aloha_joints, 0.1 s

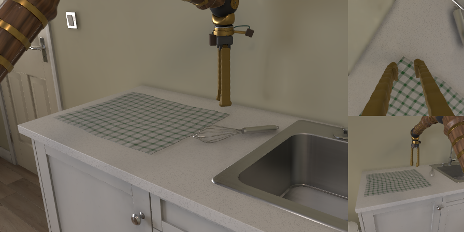R joints 5 43 65 0 72 41, 1065 -83 978, 0 0 -100, -72 -70 0, 44. Camera 24 -800 1377, 69 64 -34, 66 -75 -5
[0.080, 0.744, 1.136, 0.003, 1.260, 0.721, 0.31]

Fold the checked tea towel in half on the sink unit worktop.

[0.073, 0.748, 1.178, 0.003, 1.215, 0.737, 0.31]
